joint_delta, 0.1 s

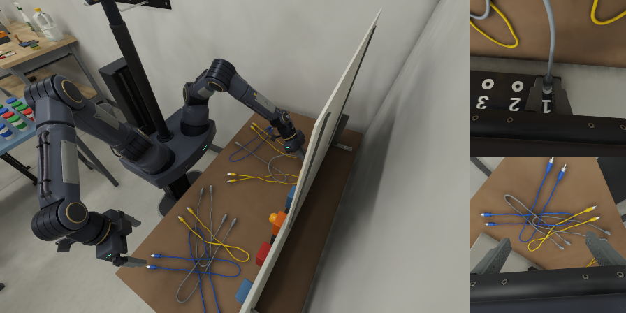R joints 13 9 -29 88 6 73 -100, 380 -459 1059, 17 24 -96, -83 56 0, 110. L joints -34 62 -58 94 -81 -24 97, 649 219 887, 64 -1 -77, 2 100 0, 13. Torso joints 513. Base. Camera 753 -469 1652, -39 53 -76, 85 53 -6

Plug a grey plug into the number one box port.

R500501500500500500500500 L508507502478473501532487 B500500500
